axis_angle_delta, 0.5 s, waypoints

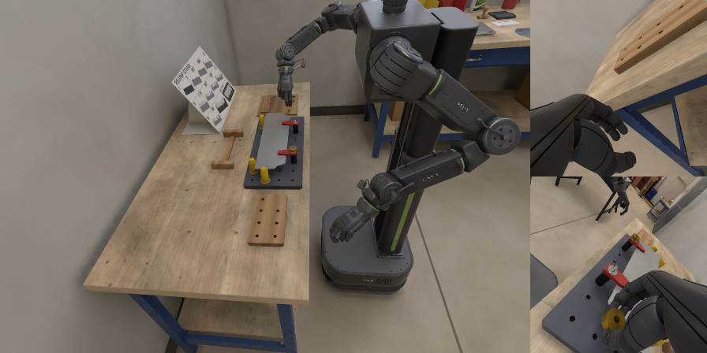R 379 -208 958, 0 -1 -100, 0 100 -1, 22, tips 13 21 104, 20 56 105, 5 56 105, -8 35 48, -18 35 43. L 193 422 848, 14 9 -99, -85 -50 -17, 22, tips 13 -22 104, 20 -57 105, 5 -57 105, -8 -34 55, -18 -33 50. Base. Camera 278 945 1593, 16 -72 -68, -99 -12 -11

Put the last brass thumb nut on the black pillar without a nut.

right position: -2.9 10.6 0.3; rotation: 0.99 0.11 -0.07 0.5; gripper: 0.7; thumb: 0.1 1.3 -0.3; index: -0.1 -0.5 -0.1; middle: 0.0 -0.7 -0.2; ring: 0.0 0.0 0.0; little: 0.0 0.0 0.0
left position: 0.0 0.0 0.0; rotation: -0.77 0.64 -0.07 0.1; gripper: 2.2; thumb: 0.0 0.0 0.0; index: 0.0 0.1 0.0; middle: 0.0 0.0 0.0; ring: 0.0 0.0 0.0; little: 0.0 0.0 -0.1
